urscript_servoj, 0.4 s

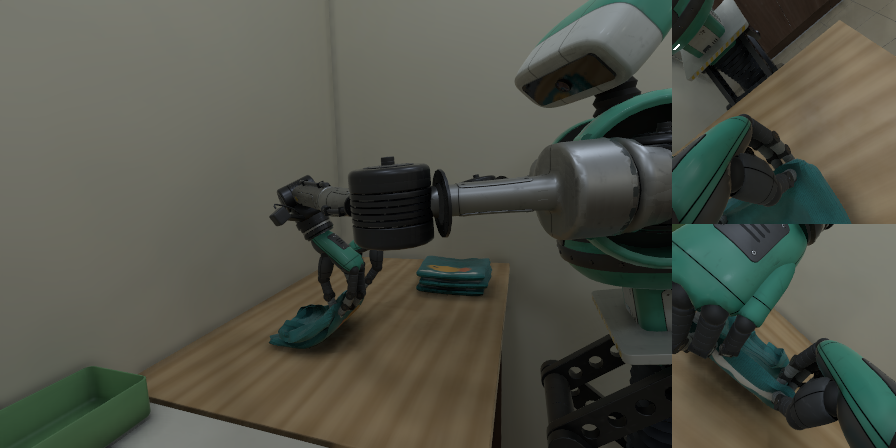R joints 83 38 -81 120 33 -81 74, 512 -30 895, 16 2 -99, 98 13 16, 2, tips 17 42 122, 20 59 125, 4 58 125, -12 54 122, -27 55 109. L joints 97 23 -88 70 109 -108 -127, 511 100 895, 15 1 -99, 99 3 15, 3, tips 16 -40 123, 22 -58 126, 4 -57 125, -13 -53 123, -28 -53 109. Torso joints 205. Base. Camera 205 773 1160, 40 -90 -15, -92 -40 -6
servoj([1.4450, 0.6689, -1.4202, 2.0956, 0.5791, -1.4167, 1.2956]) # right
rq_move(250) # right
set_thumb([0.017, 0.042, 0.122]) # right
set_index([0.020, 0.059, 0.125]) # right
set_middle([0.004, 0.058, 0.125]) # right
set_ring([-0.012, 0.054, 0.122]) # right
set_little([-0.027, 0.055, 0.109]) # right
servoj([1.6954, 0.4009, -1.5391, 1.2274, 1.9058, -1.8827, -2.2247]) # left
rq_move(248) # left
set_thumb([0.016, -0.040, 0.123]) # left
set_index([0.022, -0.058, 0.126]) # left
set_middle([0.004, -0.057, 0.125]) # left
set_ring([-0.013, -0.053, 0.123]) # left
set_little([-0.028, -0.053, 0.109]) # left
set_torso([0.205])
set_base([0.000, 0.000, 0.0000])

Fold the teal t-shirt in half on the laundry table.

servoj([1.4464, 0.6663, -1.4167, 2.0948, 0.5837, -1.4213, 1.2938]) # right
rq_move(255) # right
set_thumb([0.017, 0.057, 0.116]) # right
set_index([0.020, 0.046, 0.120]) # right
set_middle([0.004, 0.054, 0.122]) # right
servoj([1.6947, 0.4045, -1.5367, 1.2339, 1.9071, -1.8846, -2.2214]) # left
rq_move(255) # left
set_thumb([0.017, -0.057, 0.115]) # left
set_index([0.021, -0.045, 0.121]) # left
set_middle([0.004, -0.051, 0.122]) # left
set_ring([-0.013, -0.051, 0.122]) # left
set_base([0.000, 0.000, 0.0001])
